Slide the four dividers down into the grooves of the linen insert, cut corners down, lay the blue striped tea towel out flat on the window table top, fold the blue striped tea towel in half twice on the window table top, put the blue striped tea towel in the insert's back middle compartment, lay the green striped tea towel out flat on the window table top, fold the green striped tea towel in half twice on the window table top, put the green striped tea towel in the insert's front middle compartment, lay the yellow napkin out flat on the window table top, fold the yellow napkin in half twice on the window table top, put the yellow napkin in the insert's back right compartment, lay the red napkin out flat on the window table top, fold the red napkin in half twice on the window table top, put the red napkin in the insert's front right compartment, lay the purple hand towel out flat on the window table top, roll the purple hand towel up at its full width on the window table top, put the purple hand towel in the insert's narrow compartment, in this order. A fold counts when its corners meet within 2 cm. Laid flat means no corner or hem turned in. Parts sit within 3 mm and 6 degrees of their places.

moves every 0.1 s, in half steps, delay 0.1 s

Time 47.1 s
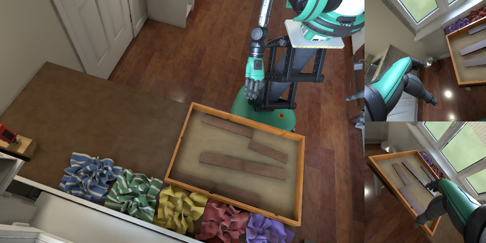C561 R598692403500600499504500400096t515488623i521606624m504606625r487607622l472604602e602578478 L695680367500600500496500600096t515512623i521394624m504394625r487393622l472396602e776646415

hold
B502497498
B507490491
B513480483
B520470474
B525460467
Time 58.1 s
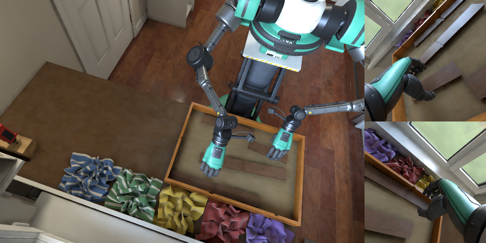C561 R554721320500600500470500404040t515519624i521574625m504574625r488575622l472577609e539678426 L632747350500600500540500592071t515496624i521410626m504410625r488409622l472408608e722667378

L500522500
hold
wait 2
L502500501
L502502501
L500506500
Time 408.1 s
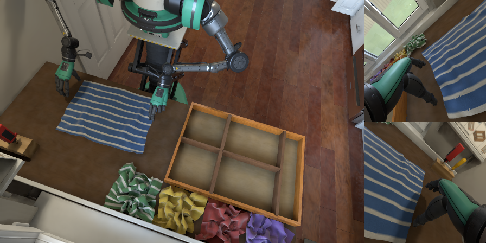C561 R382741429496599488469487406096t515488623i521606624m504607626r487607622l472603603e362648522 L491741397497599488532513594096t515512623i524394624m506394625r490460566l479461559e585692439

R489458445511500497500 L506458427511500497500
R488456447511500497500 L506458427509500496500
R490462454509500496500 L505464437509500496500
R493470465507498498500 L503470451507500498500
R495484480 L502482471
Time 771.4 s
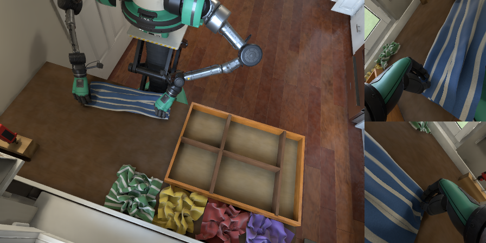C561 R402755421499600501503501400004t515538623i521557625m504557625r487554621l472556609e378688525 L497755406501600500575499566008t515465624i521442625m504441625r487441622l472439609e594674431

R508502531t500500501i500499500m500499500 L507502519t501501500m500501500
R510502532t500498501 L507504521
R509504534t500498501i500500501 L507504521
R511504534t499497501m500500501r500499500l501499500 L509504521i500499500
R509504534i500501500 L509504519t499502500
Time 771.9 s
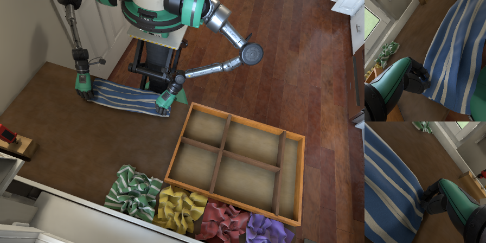C561 R404755428499600501503501400000t516541623i521554624m504555624r487552621l472554609e377684530 L498755410500600500575499566007t516464624i522441625m504442625r487441622l472439609e595673433

R511504534r500498500l500498500 L507504521
R509504536t500498501 L507504521i499499500r500501500l500501500
R509504536t500497501i500501501 L509504521t500496500i499501500m500501500r500505500l500505500
R509504534 L509504519t501492498i500504499m500502499
R511504534 L507504521t501489497i500506499m500503499
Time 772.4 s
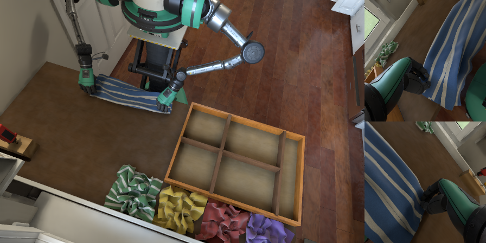C561 R406755437499600501503501400000t515540623i520555624m504554625r487550621l472552609e377679536 L500755414500600500575499566007t515464624i521441625m504442625r487443622l472441609e597672435

R511504534 L507504521t501494498i500504499r500502500l501502500
R509504536 L507502521t500499500i500501500m500501500
R509504536 L509502519t500502501r500502500
R509504534 L507504519t500503501i500499500m500499501l500501500
R511504534 L507504519t500503501
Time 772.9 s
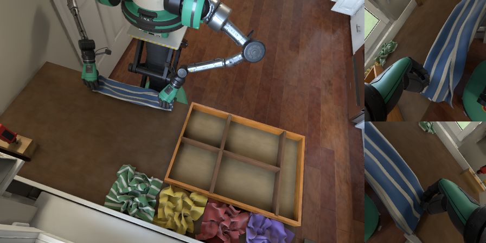C561 R408755445499600501503501400001t515539624i520555625m504555625r487550621l472552609e377675542 L502755419501600500575499566000t516457622i521445624m504445624r487447622l473445609e598671437

R510504532 L507504519t500503501i500499501l500501500
R508504529 L508504517i500499501
R506504523 L506504514t499503501i500499501
R503504518 L503504511
R503504511 L502504507r500501500
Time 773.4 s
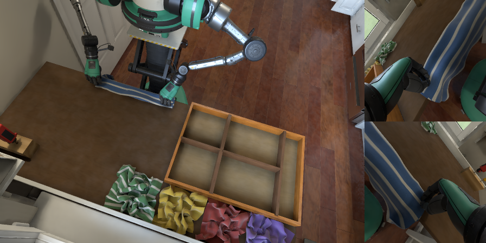C561 R411755452499600501503501400001t515539624i520555625m504555625r487550621l472552609e380671548 L503755423500600500575499566001t515461624i521444625m504444625r487448622l473446609e599671438

R502504507 Ll500501500
R501504504
hold
hold
hold
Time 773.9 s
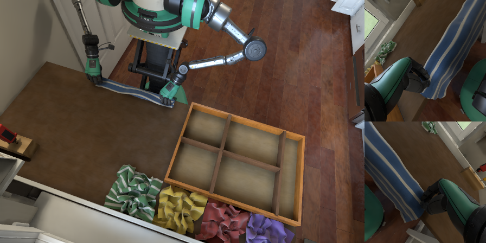C561 R411755453499600501503501400001t515539624i520555625m504555625r487550621l472552609e381671548 L503755424500600500575499566002t515461624i521445625m504444625r487449622l472447609e599671438

hold
hold
hold
hold
hold
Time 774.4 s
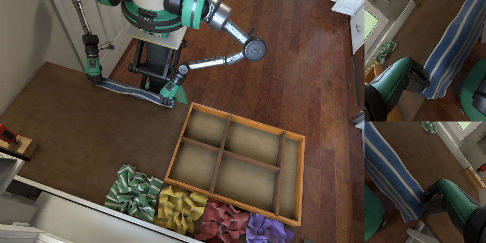C561 R411755453499600501503501400001t515539624i520555625m504555625r487550621l472552609e381671548 L503755424501600500575499566002t515461624i521445625m504444625r487449622l472447609e599671438

hold
hold
hold
hold
hold
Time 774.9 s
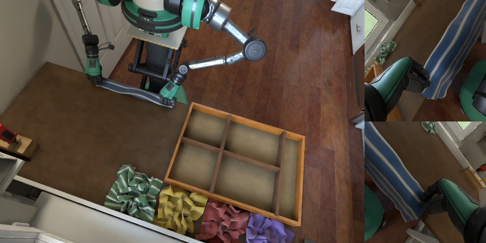C561 R411755453499600501503501400001t515539624i520555625m504555625r487550621l472552609e381671548 L503755424501600500575499566002t515461624i521445625m504444625r487449622l472447609e599671438

hold
hold
hold
hold
hold
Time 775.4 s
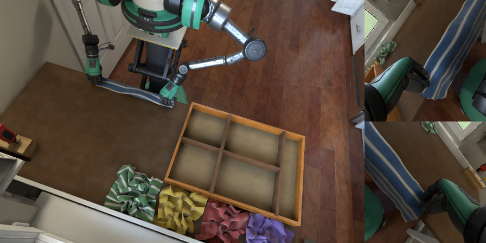C561 R411755453499600501503501400001t515539624i520555625m504555625r487550621l472552609e381671548 L503755424501600500575499566002t515461624i521445625m504444625r487449622l472447609e599671438

hold
hold
hold
hold
hold
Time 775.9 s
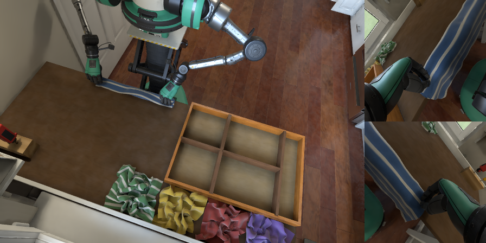C561 R411755453499600501503501400001t515539624i520555625m504555625r487550621l472552609e381671548 L503755424501600500575499566002t515461624i521445625m504444625r487449622l472447609e599671438

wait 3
R498504499 L501502498
R498504493 L498504491
R494504486 L497504482
R490504476 L493504473
R488504468 L491504466
R486504461 L489504459
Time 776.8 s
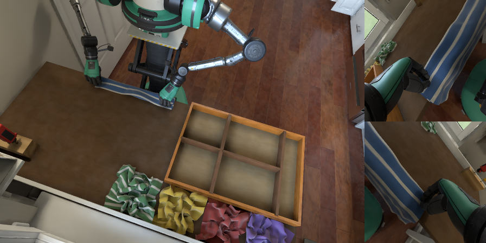C561 R410755449499600501503501400001t516538624i520554625m504554625r487550621l472552609e379672546 L502755420501600501575499566002t515462624i521446625m504445625r487449622l472447609e599671437

R485504458 L487504457
R485504458 L486504454
R486504461 L488504455
R486504461 L487504457
R485504458 L487504457
